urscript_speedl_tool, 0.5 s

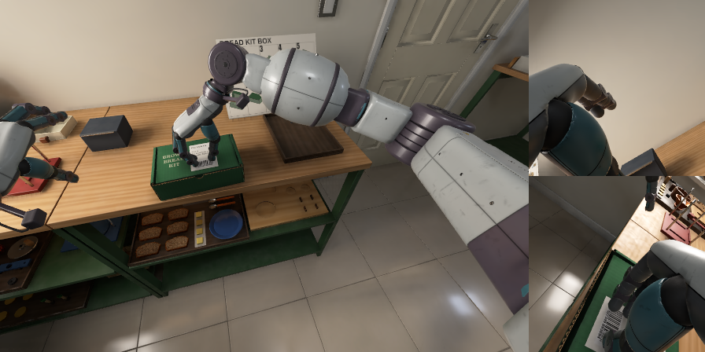R -174 379 427, 1 100 0, -95 1 -30, 27, tips 21 35 153, 30 81 155, 5 83 155. L -458 290 361, -13 62 78, 10 79 -61, 119, tips 21 14 152, 30 -129 154, 5 -130 155. Base. Camera 1325, 0 73 68, 100 0 0

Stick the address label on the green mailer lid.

speedl(in_tool([-0.003, -0.037, -0.069, -0.07, -0.01, 0.04]), a=5) # right
rq_move(184) # right
set_thumb([0.002, -0.005, 0.000]) # right
set_index([0.000, 0.004, 0.001]) # right
set_middle([0.002, 0.001, -0.002]) # right
speedl(in_tool([0.000, 0.000, -0.001, 0.00, 0.00, 0.00]), a=5) # left
rq_move(0) # left
set_thumb([0.000, 0.000, 0.000]) # left
set_index([0.000, 0.000, 0.000]) # left
set_middle([0.000, 0.000, 0.000]) # left
set_base([0.000, 0.000, 0.000])
